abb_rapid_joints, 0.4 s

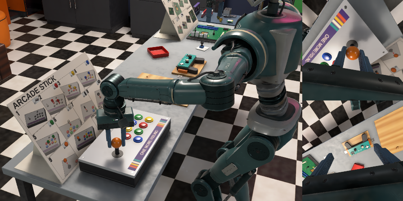R joints -23 134 45 118 131 -83 51, 353 -222 1147, 0 0 -100, 0 100 0, 110. L joints 67 108 -77 98 -84 80 126, 269 602 954, 0 0 -100, 70 72 0, 33. Torso joints 403. Base. Camera -300 1214 1629, 49 -69 -53, -81 -58 1
T_ROB_R: MoveAbsJ [-23.0,133.8,44.7,117.6,131.1,-82.7,50.6], vmax, fine, tool0;
T_ROB_R: g_MoveTo 110.0;
T_ROB_L: MoveAbsJ [67.2,108.0,-77.4,97.6,-84.4,79.9,125.8], vmax, fine, tool0;
T_ROB_L: g_MoveTo 33.2;
Set_torso [403.3];
Set_base [0.0,0.0,0.0];

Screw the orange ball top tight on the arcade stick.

T_ROB_R: MoveAbsJ [-23.1,133.8,44.7,117.6,131.0,-82.7,50.6], vmax, fine, tool0;
T_ROB_L: MoveAbsJ [68.5,107.7,-78.3,97.3,-84.7,80.3,72.7], vmax, fine, tool0;
T_ROB_L: g_MoveTo 1.1;
Set_base [-0.2,0.2,0.0];
